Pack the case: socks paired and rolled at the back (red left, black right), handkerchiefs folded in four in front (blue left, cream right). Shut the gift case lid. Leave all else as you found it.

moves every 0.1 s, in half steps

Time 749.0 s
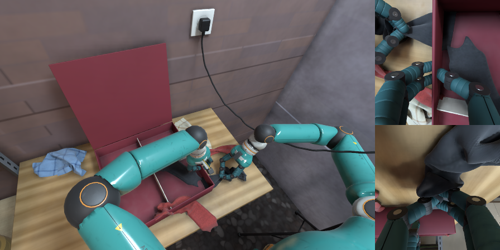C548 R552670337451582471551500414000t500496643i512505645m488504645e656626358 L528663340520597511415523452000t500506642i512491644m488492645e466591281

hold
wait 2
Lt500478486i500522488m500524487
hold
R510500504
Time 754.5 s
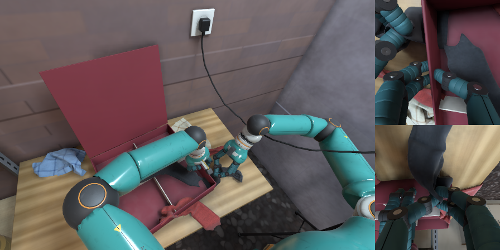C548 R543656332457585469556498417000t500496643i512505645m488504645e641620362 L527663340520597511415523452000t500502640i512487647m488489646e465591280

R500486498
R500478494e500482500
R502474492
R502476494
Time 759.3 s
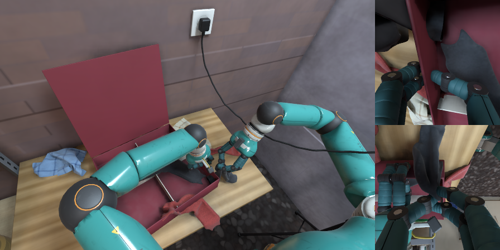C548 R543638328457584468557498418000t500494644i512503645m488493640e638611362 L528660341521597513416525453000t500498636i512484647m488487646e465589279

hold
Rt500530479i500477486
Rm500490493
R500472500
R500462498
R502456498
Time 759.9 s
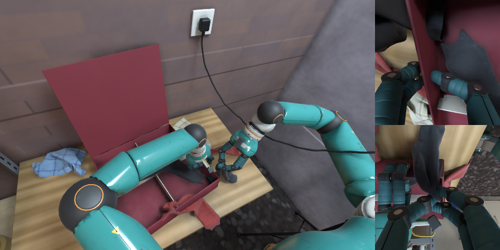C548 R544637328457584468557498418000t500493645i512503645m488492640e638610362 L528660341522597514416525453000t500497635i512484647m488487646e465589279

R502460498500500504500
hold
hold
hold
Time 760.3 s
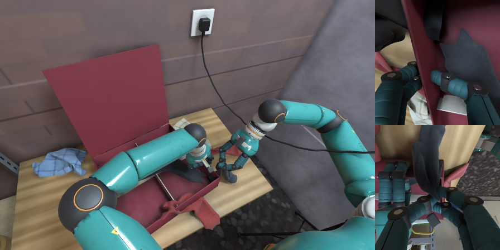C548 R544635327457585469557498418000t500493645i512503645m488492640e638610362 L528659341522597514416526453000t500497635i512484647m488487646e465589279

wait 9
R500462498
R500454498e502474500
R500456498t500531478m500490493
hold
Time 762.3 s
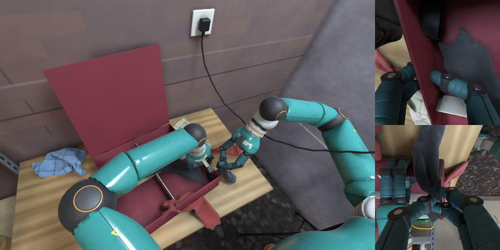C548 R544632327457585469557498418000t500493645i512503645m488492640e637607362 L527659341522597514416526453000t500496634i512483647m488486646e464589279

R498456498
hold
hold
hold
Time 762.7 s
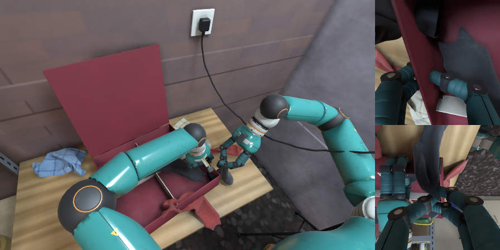C548 R543631327457585469557498418000t500494645i512503645m488492640e637606362 L527659341522597514416526453000t500496634i512483647m488486646e464589279

hold
R498458500
R500448500
R500452500i500477486
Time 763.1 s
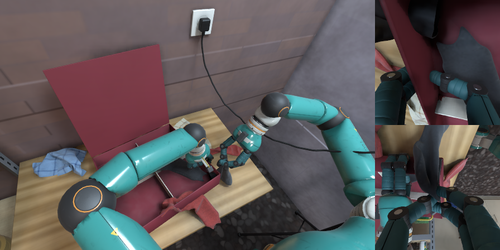C548 R543628327457585468557498418000t500494645i512503645m488492640e636605362 L527659341522597514416526453000t500496634i512483647m488486646e464590279

hold
R500474500
hold
hold
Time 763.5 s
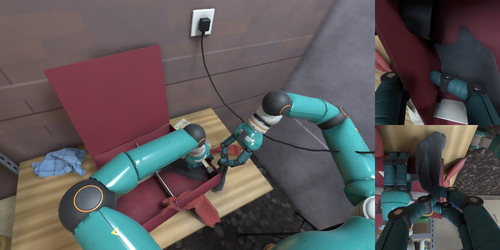C548 R543627327457585469557498418000t500494645i512503646m488492640e636605362 L527660341522597514416526453000t500496634i512483647m488486646e464590279

hold
hold
R500464500
R500456500
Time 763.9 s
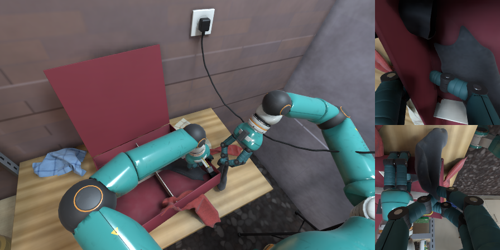C548 R543627327457585468557498418000t500494645i512503646m488492640e636605362 L527660341521597514416526453000t500496634i512483647m488486646e464590279

R498458500
Lt500491498i500530486
Rm500489493
R500470500
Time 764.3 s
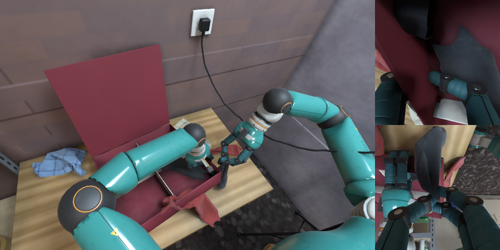C548 R543625327457585468557498418000t500494645i512503646m488492640e635604362 L527659341522597514416526453000t500495633i512482647m488485646e464589279

Rt500531478
hold
hold
hold
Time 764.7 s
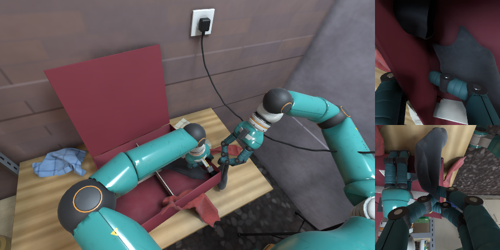C548 R543625327457585468557498418000t500493645i512503646m488492640e636604362 L527659341522597514416526453000t500495633i512482647m488485646e464589279

hold
hold
R498458500
R498448498
R498452498t500532478
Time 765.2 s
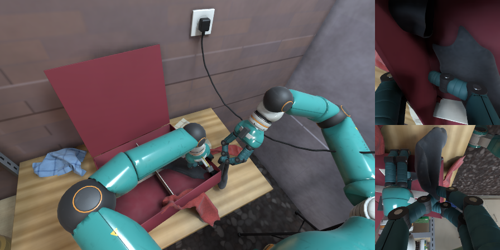C548 R543624327457585469557498418000t500493645i512503646m488492640e635603362 L527658341522596514416526453000t500494633i512482648m488484647e464589279

R498460500
hold
Ri500476485m500488492
hold
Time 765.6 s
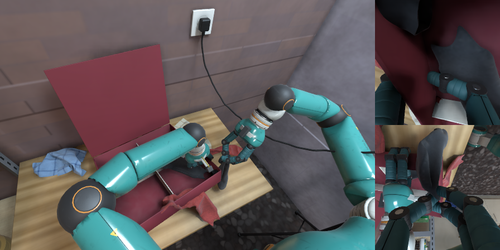C548 R543622327457585469557498418000t500494645i512503646m488492641e635602362 L527659341522597514416526453000t500493631i512482648m488483647e464589279

L500544492
Rt500532477i500475485 Lt500494501m500531486
R500468500
R498458500
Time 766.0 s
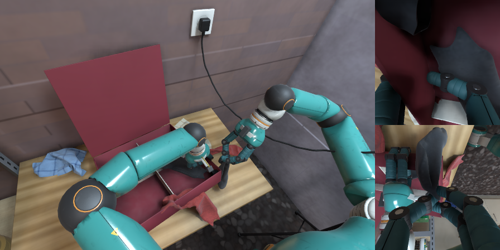C548 R543622327457585469557498418000t500494645i512503646m488492641e635602362 L527659341521597514416525452000t500493631i512482648m488483647e465589279

R498450498
R498452498
Rt500533477 Lt500492501i500533484m500533484
hold
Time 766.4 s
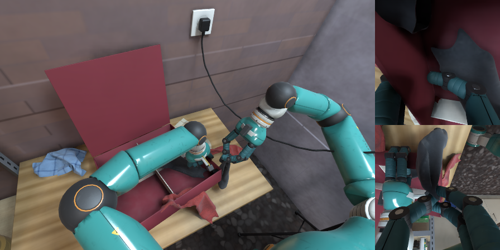C548 R543620326458585469557498418000t500494646i512503646m488492641e634601362 L527658341521597513416524452000t500494631i512481648m488482648e465589279

hold
Ri500474484
Rt500533476m500487491
hold
R496462500
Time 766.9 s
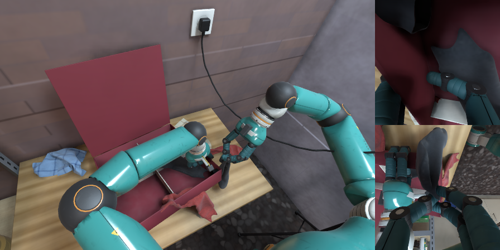C548 R543620326458585469557498418000t500494646i512503647m488492641e634601362 L527658341521597513416525452000t500493631i512481648m488482648e465589279

R496452500
R496442498
R500504500500500500500 L500500500500500500500t500491501i500535483m500535484
Rt500534476
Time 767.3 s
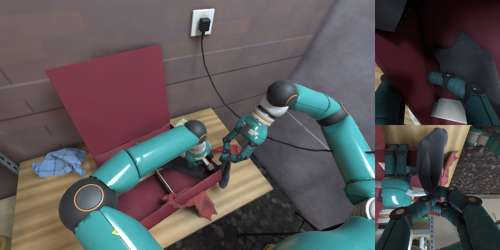C548 R543620326458585469557498418000t500495646i512503647m488492641e633601362 L527656341520597512416524451000t500494632i512481649m488482648e465588279

R502504506 Lt500490499i500536483
Rt500532477 Lt500485494i500536482m500535482
hold
hold
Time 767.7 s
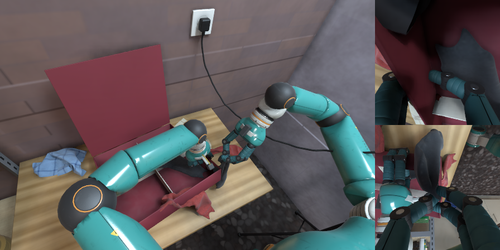C548 R543621326458585469557498418000t500495645i512503647m488492641e633602362 L527656341521597513416525451000t500494636i512482649m488484649e465588279

hold
hold
R496482500
R492468500500500502500
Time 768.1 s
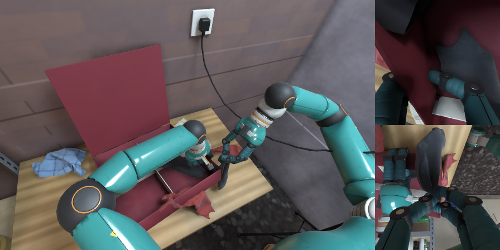C548 R543620326458585469557497418000t500495645i512503647m488492641e633601362 L527656341521597514416525451000t500494635i512481649m488483649e465589278

R490460498
R490462498500502502500
R492470500
R496478502
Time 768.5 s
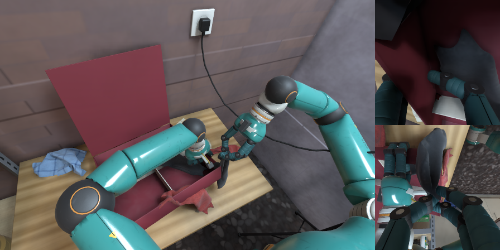C548 R541615326458585469556498417000t500495645i512503647m488492641e630599362 L526654342522597514417526451000t500494635i512481649m488483650e464588278

R500482502
hold
Lt500485493i500539481m500538480
hold
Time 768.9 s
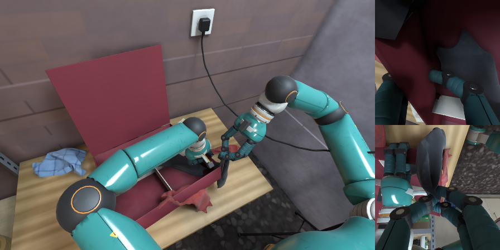C548 R541615326458585469556498417000t500495645i512503647m488492641e630599362 L526654341521597513417525451000t500495636i512481650m488483650e465588278

hold
hold
hold
hold
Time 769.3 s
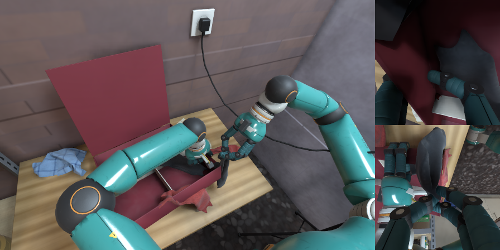C548 R541615326458585469556498417000t500495645i512503647m488492641e630599362 L526654342521597514417525451000t500494635i512481650m488483650e465588278

hold
hold
Lt500483492i500540480m500539480
hold
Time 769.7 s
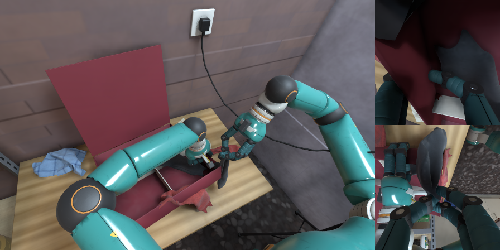C548 R541615326458585469556498417000t500495645i512503647m488492641e630599362 L526654342521597513416525451000t500495636i512481650m488483650e465588278

hold
hold
hold
hold
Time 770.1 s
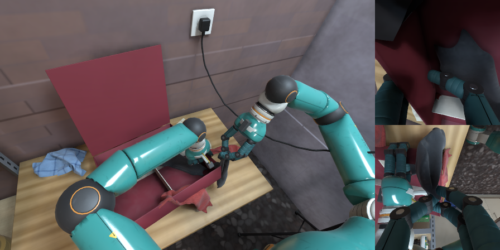C548 R541615326458585469556498417000t500495645i512503647m488492641e630599362 L526654342521597514417525451000t500494636i512481650m488483650e465588278

hold
R498484502498500504500 Lt500482491i500541479m500540478
R498482502
hold
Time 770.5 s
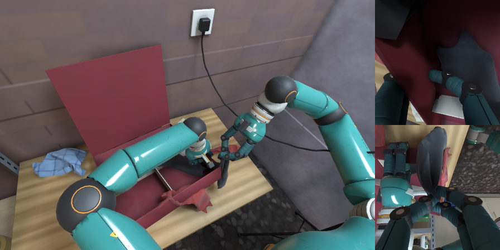C548 R541615326458585468556497417000t500495645i512503647m488492641e630599362 L526654341521597513416525451000t500495637i512481650m488483651e465587278

hold
hold
L504532496
hold
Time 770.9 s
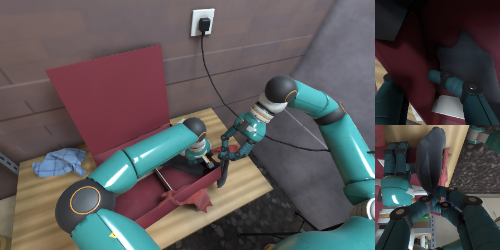C548 R541615326458585468556497417000t500495645i512503647m488492641e630599362 L526654342521597514417525451000t500494636i512481651m488483651e465588278

hold
hold
hold
L504542496
